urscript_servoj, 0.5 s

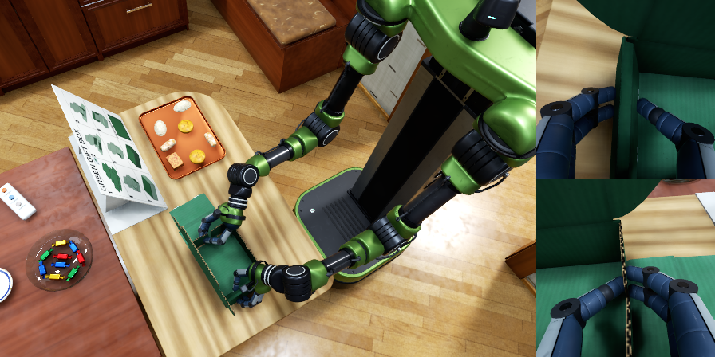R joints -8 11 93 44 -56 65, 705 -80 46, 81 3 -58, 5 -100 0, 0, tips 0 -6 141, 12 7 144, -12 7 144. L joints -1 20 89 45 -77 84, 699 123 44, 54 -7 -84, 2 -99 10, 20, tips 0 19 143, 12 -18 145, -12 -19 145. Torso joints 497. Base. Camera 846 356 1319, -29 -36 -88, -85 52 7
servoj([-0.1379, 0.1954, 1.6212, 0.7702, -0.9860, 1.1411]) # right
rq_move(255) # right
set_thumb([0.000, -0.006, 0.141]) # right
set_index([0.012, 0.007, 0.144]) # right
set_middle([-0.012, 0.007, 0.144]) # right
servoj([-0.0223, 0.3459, 1.5540, 0.7825, -1.3425, 1.4668]) # left
rq_move(214) # left
set_thumb([0.000, 0.019, 0.143]) # left
set_index([0.012, -0.018, 0.145]) # left
set_middle([-0.012, -0.019, 0.145]) # left
set_torso([0.497])
set_base([0.000, 0.000, 0.0000])

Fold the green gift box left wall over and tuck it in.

servoj([-0.1391, 0.1806, 1.6011, 0.8041, -0.9366, 1.0760]) # right
set_thumb([0.000, 0.017, 0.126]) # right
set_index([0.012, -0.011, 0.134]) # right
set_middle([-0.012, -0.012, 0.134]) # right
servoj([-0.0505, 0.3753, 1.5203, 0.6619, -1.3819, 1.5423]) # left
rq_move(255) # left
set_thumb([0.000, -0.010, 0.128]) # left
set_index([0.012, 0.005, 0.136]) # left
set_middle([-0.012, 0.004, 0.136]) # left
set_torso([0.496])
set_base([0.000, 0.000, 0.0001])
